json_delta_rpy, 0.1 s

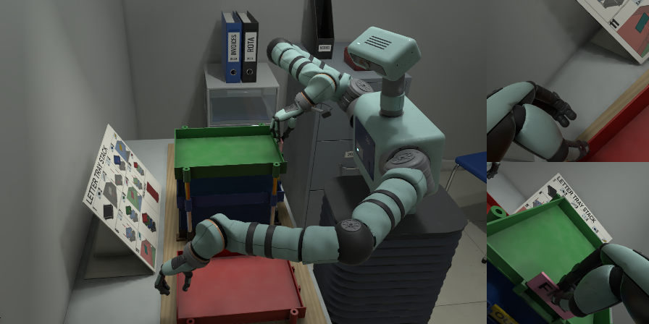R 368 -28 286, 13 0 -99, 99 6 13, 0, tips 13 31 104, 17 42 105, 4 43 105. L 663 370 92, 0 0 -100, -100 -6 0, 29, tips 12 -18 104, 18 -60 105, 4 -60 105. Base. Camera 564 1072 888, -7 -85 -53, -100 6 3

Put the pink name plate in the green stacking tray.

{"right": {"position": {"x": 0.1, "y": -0.3, "z": -1.0}}}
